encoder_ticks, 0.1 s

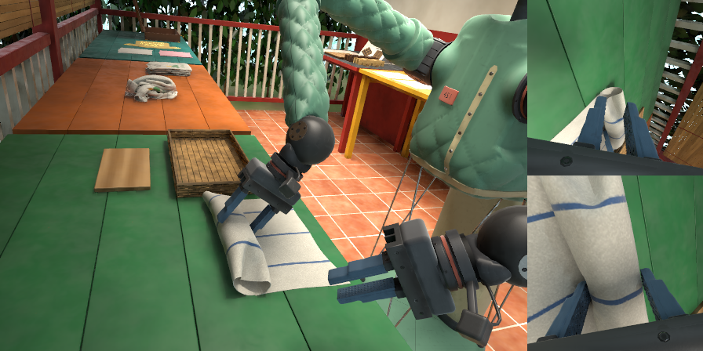R joints 114 -2 -128 94 -107 55 18, 817 203 839, 58 -2 -82, 81 -4 58, 59. L joints 66 85 -74 118 80 -27 -85, 744 454 904, 72 -43 -54, 47 -28 84, 22. Torso joints 555. Camera 986 750 1226, -32 -84 -44, -95 31 11
3346,2023,590,3116,828,2675,2253,59,2797,3015,1210,3393,2953,1742,1086,22,555

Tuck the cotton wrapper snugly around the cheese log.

3341,2024,593,3120,807,2684,2266,56,2796,3016,1209,3393,2952,1743,1086,22,556
